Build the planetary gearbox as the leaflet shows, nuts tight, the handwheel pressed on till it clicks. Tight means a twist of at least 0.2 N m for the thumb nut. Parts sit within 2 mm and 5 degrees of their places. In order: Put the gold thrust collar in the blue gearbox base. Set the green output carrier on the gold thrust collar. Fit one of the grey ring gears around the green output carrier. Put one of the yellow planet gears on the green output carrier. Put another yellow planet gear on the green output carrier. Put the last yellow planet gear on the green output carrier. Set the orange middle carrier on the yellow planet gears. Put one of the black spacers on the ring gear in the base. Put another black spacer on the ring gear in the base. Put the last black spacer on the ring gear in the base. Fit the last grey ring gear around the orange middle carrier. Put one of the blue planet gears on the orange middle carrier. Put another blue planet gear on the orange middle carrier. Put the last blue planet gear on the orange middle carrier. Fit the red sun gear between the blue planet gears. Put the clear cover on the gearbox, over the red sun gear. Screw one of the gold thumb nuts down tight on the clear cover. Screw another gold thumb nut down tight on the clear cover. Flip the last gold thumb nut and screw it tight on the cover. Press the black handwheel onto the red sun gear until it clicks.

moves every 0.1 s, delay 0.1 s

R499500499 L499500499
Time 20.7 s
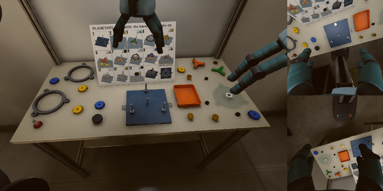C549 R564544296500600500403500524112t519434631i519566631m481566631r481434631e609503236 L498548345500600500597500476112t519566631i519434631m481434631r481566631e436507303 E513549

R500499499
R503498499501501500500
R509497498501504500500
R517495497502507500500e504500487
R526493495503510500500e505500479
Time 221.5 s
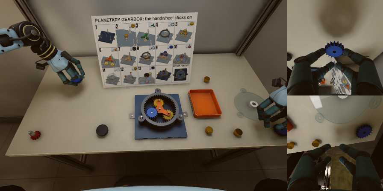C556 R612608299493593463598500482020t518482631i519518631m481518631r481482631e628546244 L435608351537593503493499600041t519527631i519470631m481492626r481508626e389539279 E499556

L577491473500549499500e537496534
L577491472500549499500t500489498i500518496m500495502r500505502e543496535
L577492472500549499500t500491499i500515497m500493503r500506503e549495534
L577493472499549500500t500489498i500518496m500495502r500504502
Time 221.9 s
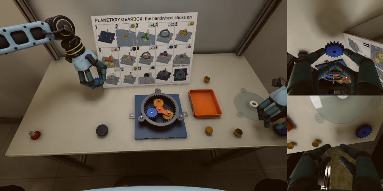C556 R612608299493593463598500482020t518482631i519518631m481518631r481482631e628546244 L463605341531593481553500585041t519527631i519469631m481491626r481509626e404537292 E499556

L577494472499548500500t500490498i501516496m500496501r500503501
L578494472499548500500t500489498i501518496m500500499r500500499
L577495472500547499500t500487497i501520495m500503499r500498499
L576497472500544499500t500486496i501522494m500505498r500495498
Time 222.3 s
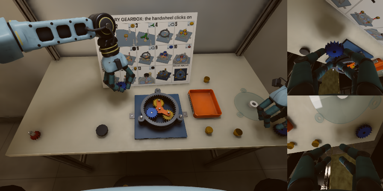C556 R611608299493593463598500482020t518482631i519518631m481518631r481482631e628546244 L484603333518593468586501551042t519527631i519469631m481487628r481512628e419537299 E499556

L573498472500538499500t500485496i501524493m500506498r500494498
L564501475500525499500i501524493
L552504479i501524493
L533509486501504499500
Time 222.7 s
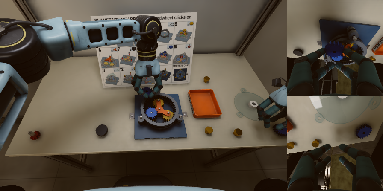C556 R611608299493593463598500482020t518482631i519518631m481518631r481482631e628546244 L508602324502593462600501508041t519527631i519469631m481492626r481507626e443539303 E499556

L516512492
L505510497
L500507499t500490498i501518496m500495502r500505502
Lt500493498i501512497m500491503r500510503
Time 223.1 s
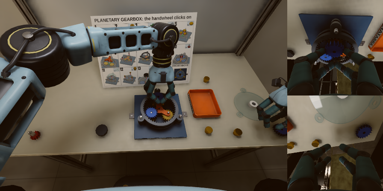C556 R611608299493593463598500482020t518482631i519518631m481518631r481482631e628546244 L517606321501593463600501505041t519527631i519469631m481492626r481507626e450541303 E499556

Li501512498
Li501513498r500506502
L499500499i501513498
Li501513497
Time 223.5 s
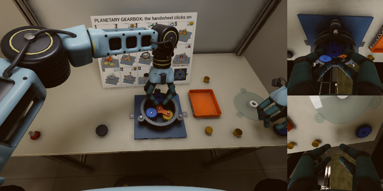C556 R611608299493593463598500482020t518482631i519518631m481518631r481482631e628546244 L517606321502593463600500505042t519527631i519469631m481485629r481515629e450542303 E499556

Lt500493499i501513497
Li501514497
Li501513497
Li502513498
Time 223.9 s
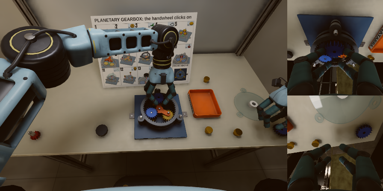C556 R611608299493593463598500482020t518482631i519518631m481518631r481482631e628546244 L517607321502593463600500505042t519528631i519469631m481484629r481516629e450542303 E499556

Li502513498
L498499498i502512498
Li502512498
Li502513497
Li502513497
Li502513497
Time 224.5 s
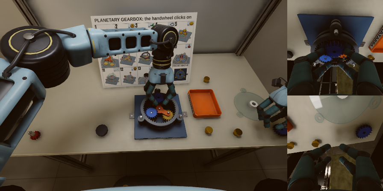C556 R611608299493593463598500482020t518482631i519518631m481518631r481482631e628546244 L517606321502593463600500505042t519528631i519469631m481484629r481516629e450542303 E499556

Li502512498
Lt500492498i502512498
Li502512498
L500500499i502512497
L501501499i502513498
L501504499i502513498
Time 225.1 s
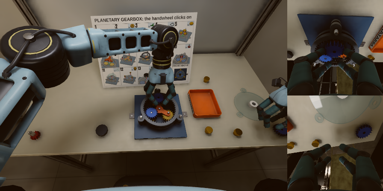C556 R611608299493593463598500482020t518482631i519518631m481518631r481482631e628546244 L517607321502593463600500505042t519527631i519469631m481484629r481516629e450542303 E499556

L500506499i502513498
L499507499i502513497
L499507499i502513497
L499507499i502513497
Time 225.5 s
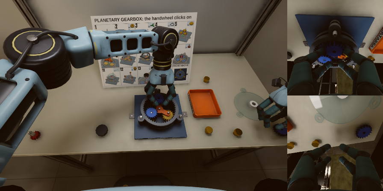C556 R611608299493593463598500482020t518482631i519518631m481518631r481482631e628546244 L517608321502593463600500505042t519527631i519469632m481484629r481516629e451543303 E499556

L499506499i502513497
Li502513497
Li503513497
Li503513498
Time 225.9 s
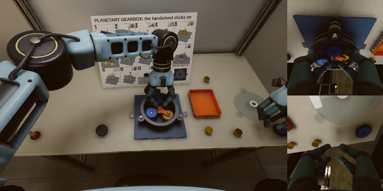C556 R611608299493593463598500482020t518482631i519518631m481518631r481482631e628546244 L517610321502593463600500505042t519527631i519469631m481484629r481516629e451544303 E499556

Li503513498
Li503513498
Li503513497
R499498499t500494500i500506500m500506500r500494500 Lt500494499i502510498
R500492499t500482500i500518500m500518500r500482500 Lt500498500i501503500
R501485499500502500500 L499499498t500501500i500499500m500499500r500501500
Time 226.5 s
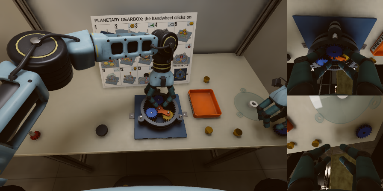C556 R611608299493593463598500482025t518479631i519520631m481520631r481480631e628546244 L517610321502593463600500505042t519527631i519469631m481484629r481516629e451544303 E499556

R505483500500514500500 L499499495t500503500i500497500m500497500r500503500
R509485500500528500500 L499499493t500505500i500495500m500494500r500506500
R513489500500542500500 L499499492t500511500i500490500m500484502r500517502
R515492500500550500500 L499497492t500509500i500493500m500484502r500516502
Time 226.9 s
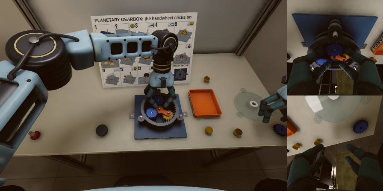C556 R613604299486593465593500464055t518464631i519535631m481535631r481465631e628546243 L517610320502593463600500505050t519531631i519465632m481480629r481520629e451544303 E499556

R516494500500555500500 L498491494t500504500i500499500m500486502r500514502
R516495500500557500500 L495484495i500503500e495489500
R516496500500557500500 L479477492t500498500r500504500e477481500
R515497499500557500500 L459473488502501500500
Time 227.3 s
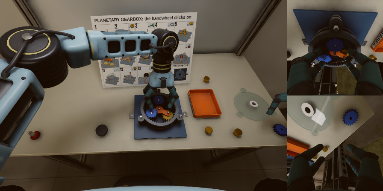C556 R618602300469593479556500417055t518464631i519536631m481536631r481464631e628546236 L516607318502593463600500505059t519537631i519462632m481466631r481535631e449542303 E499556

R515497499500557500500e496504469 L439474483504500500500
R514497499500557500500e495504468 L426477479507500500500m500499500
R515497499500557500500e494505468 L420481477508500501500
R515498499500557500500e492504466 L418484476508500501500
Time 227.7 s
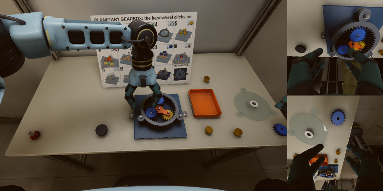C556 R623601300462593501495500400055t518464631i519536631m481536631r481464631e627546226 L498599314502595469600499505057t519536631i519463632m481465631r481536631e431533302 E499556

R515499499500557500500 L418486476508501501500
R514500499500557500500 L417488475508501501500
R514500500500557500500 L417490475508501502500
R513500500501557500500e490497474 L417491475508500502500
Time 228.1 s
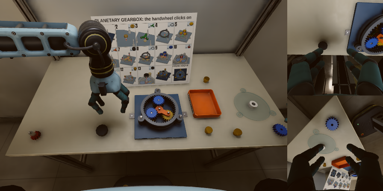C556 R628602301471593523436499423055t518464631i519536631m481536631r481464631e625548216 L472596307502598479600499505057t519536631i519463632m481464631r481536631e404528291 E499556

R513501500501556500500e491497479 L417492476508500502500
R512503500501554500500e492498483 L417493476508500502500
R512505501501546500500 L417494476508500502500i500501499
R512508501500536500500 L417495476508500502500
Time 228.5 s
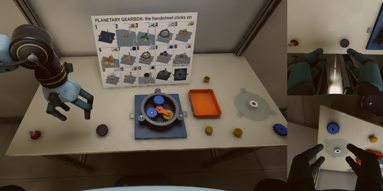C556 R634602302490593536403500474055t518464631i519536631m481536631r481464631e622546208 L445593300502599489600499505057t519536631i519463632m481464631r481536631e383532268 E499556

R509511501500522500500 L418497476508500502500
R505513500500511500500 L421499477508500502500
R501510499 L430502479
R500506499 L442505482e506533444
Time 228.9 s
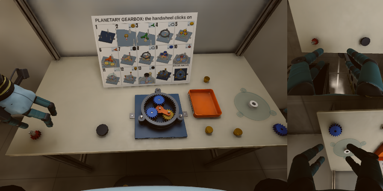C556 R637606303500593537400500500055t518464631i519536631m481536631r481464631e622545208 L420591294502600499600498505056t519536631i519464631m481464631r481536631e373546238 E499556

L461510488
L479513493
R500500500 L491511498
L497506499
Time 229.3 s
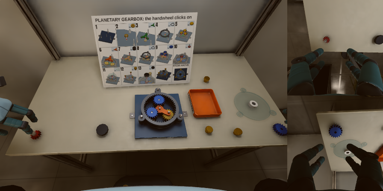C555 R637607303500593537400500500055t518464631i519536631m481536631r481464631e622545208 L408594290501600500600499505055t519536631i519464631m481464631r481536631e375555223 E499556

hold
hold
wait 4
L500500501
hold
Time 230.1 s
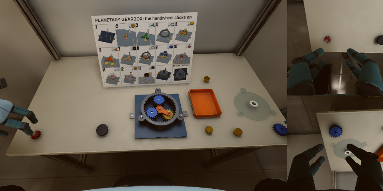C555 R637607303500593537400500500055t518464631i519536631m481536631r481464631e622545208 L407595290500600500600500505056t519536631i519464631m481464631r481536631e375555223 E499556

hold
hold
L500500499
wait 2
R499505500
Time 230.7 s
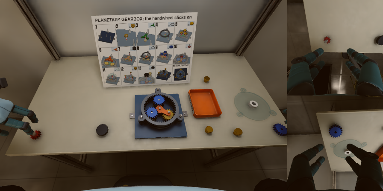C555 R637607303500593537400500500055t518464631i519536631m481536631r481464631e622545208 L407595291500600500600500505056t519536631i519464631m481464631r481536631e375555223 E499556

R499512500
R499524500
R498533499
R499537499e504503506
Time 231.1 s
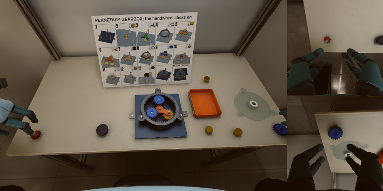C555 R637611303500593537400500500055t518464631i519536631m481536631r481464631e622545208 L407595291500600500600500505056t519536631i519464631m481464631r481536631e375555223 E499556

R499535499e504504508
R500527499e503504506
R499518499
R500510499
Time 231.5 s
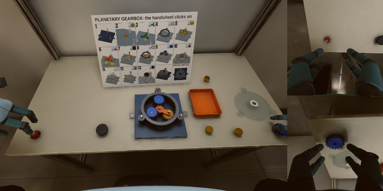C556 R636622303500593537400500500055t518464631i519536631m481536631r481464631e623545211 L407595290500600500600500505056t519536631i519464631m481464631r481536631e375555223 E499556

R500505499
hold
hold
hold
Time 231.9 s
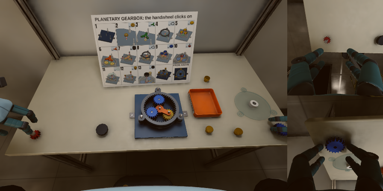C555 R636624303500593537400500500055t518464631i519536631m481536631r481464631e624545212 L407595291500600500600500505056t519536631i519464631m481464631r481536631e375555223 E499556

R499501500
hold
R499502500
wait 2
Rt500506500i500494500m500494500r500506500 L500500500
Rt500512500i500488500m500488500r500512500
Rm500488500r500512500
Rt500512500i500488500m500488500r500512500
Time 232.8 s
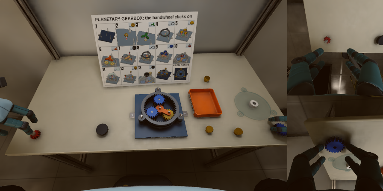C555 R636624303500593537400500500049t518467631i519533631m481532631r481468631e624545212 L407595291500600500600500505056t519536631i519464631m481464631r481536631e375555223 E499556

R500502500t500502499i500496499m500498499r500502499
Rt500507497i500488497m500493497r500507497
Rt500512496i500480494m500487495r500513495
Rt500514496i500478494m500485494r500515494
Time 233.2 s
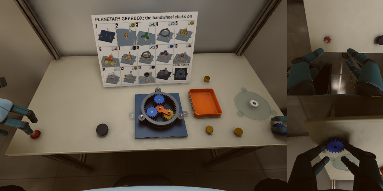C555 R636624303500593537400500500043t518471631i519530631m481523630r481477630e624545212 L407595291500600500600500505056t519536631i519464631m481464631r481536631e375555223 E499556

R500500500t500514497i500477494m500487496r500513496
R500494500m500493498r500507498
R498486500m500497500r500503500
R485475501500498500500t500512498i500481496m500502502r500498502
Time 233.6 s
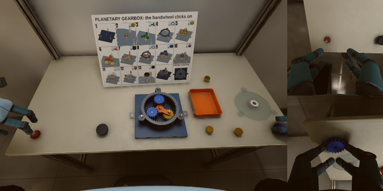C555 R636623303500593537400500500041t518472630i519530631m481508625r481492625e624545212 L407595291500600500600500505056t519536631i519464631m481464631r481536631e375555223 E499556

R468467502500494500500t500508499i500487498m500508503r500492503
R449466504500488500500t500507499i500488498m500509503r500491503e497499493 Le501500500
R436469505500483500500t500508499i500485497m500505502r500495502e500501497
R429473506500479500500t500510498i500482496m500500499r500500499e503502504
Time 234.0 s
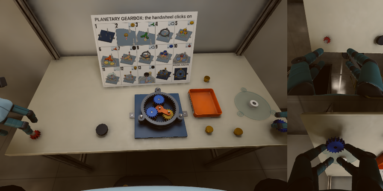C555 R628615304498593537400500495042t518472631i519530631m481513628r481487628e622544209 L407595291500600500600500505056t519536631i519464631m481464631r481536631e375555223 E499556

R425477506500477500500t500512497i500480495m500496498r500504498e505501511
R424480507500476501500t500513497i500479495m500494498r500506498e508502518
R423482507500475501500t500515497i500477494m500493498r500507498 Le500498500
R423484507500475501500
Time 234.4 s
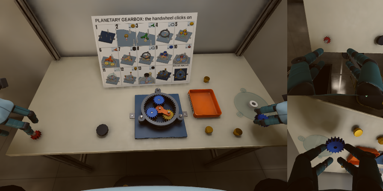C555 R605607306490593536404501472041t518472631i519530631m481512627r481488627e624545212 L407596291500600500600500505056t519536631i519464631m481464631r481536631e375556223 E499556

R422485507500476501500m500497499r500503499
R422486509500476501500t500514496i500477493
R422488511500476501500
R422489510500476501500
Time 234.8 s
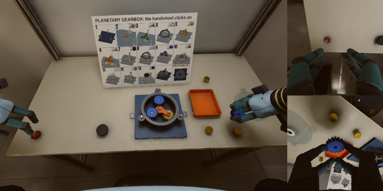C555 R580602309481593532415501447041t518472631i519530631m481508626r481492626e627545225 L407596291500600500600500505056t519536631i519464631m481464631r481536631e375556223 E499556

R421491508500476501500
R420492505500476501500
R420494503500476501500e482500581
R420497503501477501500e474499581
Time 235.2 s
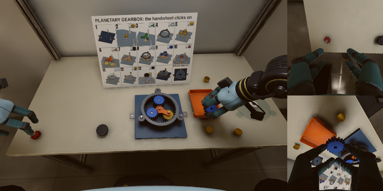C556 R555600312474593525432500427041t518472631i519530631m481507626r481492626e628546249 L407596291500600500600500505056t519536631i519464631m481464631r481536631e375556223 E499556

R424501504501480501500e466499577
R435508503501486501500e465503563
R449514503e468503549
R468517501e477505530
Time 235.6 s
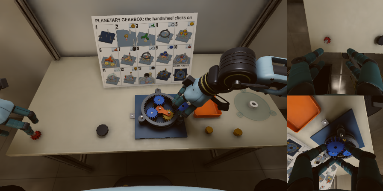C556 R531600313469593519450500413041t518472631i519530631m481507626r481492626e619546274 L407596290500600500600500505056t519536631i519464631m481464631r481536631e375556222 E499556

R484516500e488505515
R495512499e495507505
R499507499e499505501
R500504499t500509498i500483496m500506502r500494502e500503500
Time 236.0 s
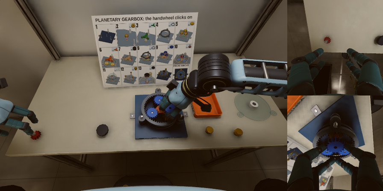C556 R522605314468593518452500412041t518472631i519530631m481507626r481492626e613547281 L407596290500600500600500505056t519536631i519464631m481464631r481536631e376556222 E499556

Rt500505499i500488497m500510503r500490503
hold
Rt500506499
R501500499t500507499
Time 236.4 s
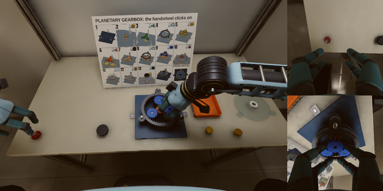C556 R522606314467593518452500412042t518471631i519530631m481515628r481485628e613548281 L407596290500600500600500505056t519536631i519464631m481464631r481536631e375556222 E499556

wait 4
R501499499
hold
hold
R501499498
R502499497
R502501497
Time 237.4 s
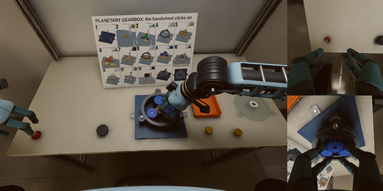C556 R522606314467593518452500412042t518471631i519529631m481517629r481483629e613548281 L407596290500600500600500505056t519536631i519464631m481464631r481536631e375556222 E499556

R502503498
R501506498
R501507499
R501507499
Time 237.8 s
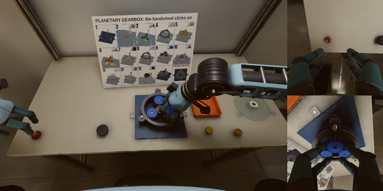C556 R523607313467593518452500412042t518471631i519529631m481517629r481483629e614549281 L407596290500600500600500505056t519536631i519464631m481464631r481536631e375556222 E499556

R501507499
R501507499
R500507499
R501499499
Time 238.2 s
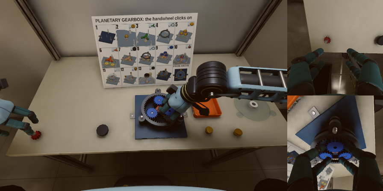C556 R523609313467593518452500412042t518471631i519529631m481517629r481483629e614550281 L407596290500600500600500505056t519536631i519464631m481464631r481536631e376556222 E499556

hold
hold
hold
hold
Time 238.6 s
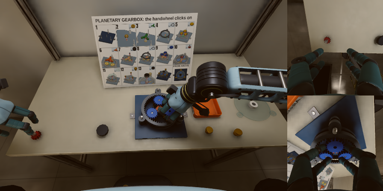C556 R523609313467593518452500412042t518471631i519529631m481517629r481483629e614550280 L407596290500600500600500505056t519536631i519464631m481464631r481536631e375556222 E499556

hold
R500498499
R500496499
hold
hold
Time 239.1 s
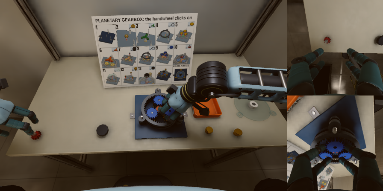C556 R523609313467593518452500412042t518471631i519529631m481517629r481483629e614550281 L407596290500600500600500505056t519536631i519464631m481464631r481536631e375556222 E499556

hold
hold
R501499499499501500500
R501499500499505501500
R501499500499506501500
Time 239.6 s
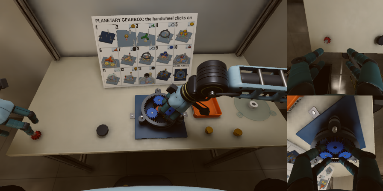C556 R523608313467593518452500413042t518471631i519529631m481517629r481483629e614550281 L407596290500600500600500505056t519536631i519464631m481464631r481536631e375556222 E499556

hold
R500501499
R500503499
R500506499
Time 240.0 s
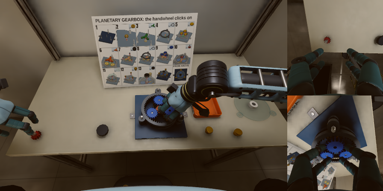C556 R523608313467593519447499415042t518471631i519529631m481517629r481483629e614550281 L407596290500600500600500505056t519536631i519464631m481464631r481536631e375556222 E499556

R501507499
R501507499
Rt500508499m500499500r500501500
Ri499489498m500500501r500500501
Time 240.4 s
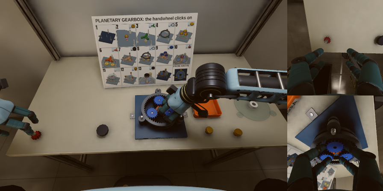C556 R523611313467593519447499415042t518471631i519529631m481517629r481483629e613551281 L407596290500600500600500505056t519536631i519464631m481464631r481536631e376556222 E499556

Ri499489498
Ri499489498
Ri499489498
Rt500506499i499491498m500500499r500500499 L500500499t500495500i500505500m500505500r500495500
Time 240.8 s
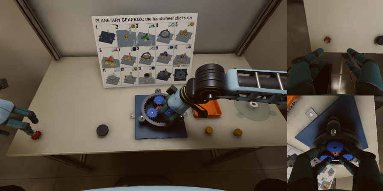C556 R523611313467593519447499415042t518471631i519529631m481517630r481483630e613551281 L407596290500600500600500505056t519536631i519464631m481464631r481536631e375556222 E499556

R500499499t500502500i500497500m500500499r500500499 L495502500500496500500t500488500i500512500m500512500r500488500
Rt500499500i500501500m500501500r500499500 L488505501500491500500t500488500m500512500r500488500
R498499501t500497500i500503500m500503501r500497501 L480512502500484500500t500498500i500504500m500504500r500496500
R496499502t500495500i500505500m500506501r500494501 L475519503500480500500t500494499i500511498m500511498r500489498
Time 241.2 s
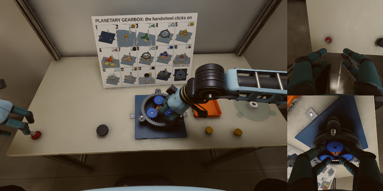C556 R523611313467593519447499415045t518470631i519531631m481517629r481483629e613551281 L405597291500600500599500510036t519526631i519473631m481474631r481527631e376556222 E499556

R494499503t500490499i500510499m500516501r500484501 L479521503500483501500t500498500i500502500m500503500r500498500
R494498503t500493500i500508500m500516501r500484501 L487519501t500492498i500509498m500510497r500490498
R496492502t500498500i500502500m500513501 L495512500t500499500i500501500m500502500r500498500
R500485500 Li500499501m500498501r500501501
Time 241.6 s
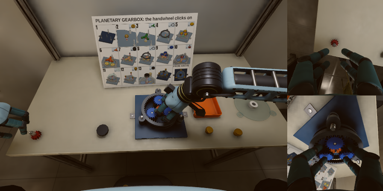C556 R521611315468593519447499415061t518461631i519539631m481531631r481469631e612551282 L399604292500600499596500527026t519521630i519479630m481480630r481521630e376556220 E499556

R515476494499500498500r500497500 L501501499501499500500m500496501
R533469489498500495500m500502500r500498500
R552469483496500492500
R565472479494500490500 Lr500501500
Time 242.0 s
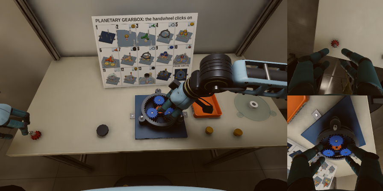C556 R526603313470594518447499415057t518463631i519537631m481535631r481465631e614548280 L399605292500600500596500528029t519522631i519478631m481477631r481522631e377556219 E499556

R573477476493500488500
R576481475492500487500
R577485475492500487500
R577488475491500487500
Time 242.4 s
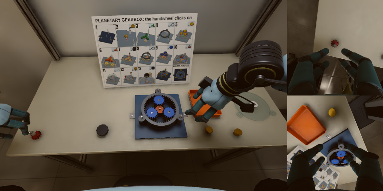C556 R549595306482598511447500415057t518463631i519537631m481536631r481464631e624545263 L399605292500600500596500528029t519523631i519477631m481477631r481523631e376556219 E499556

R576491475491500487500 L500500499
R574493475491500487500
R567498476493500489500
R557503480495500492500e500506454 Le500500500
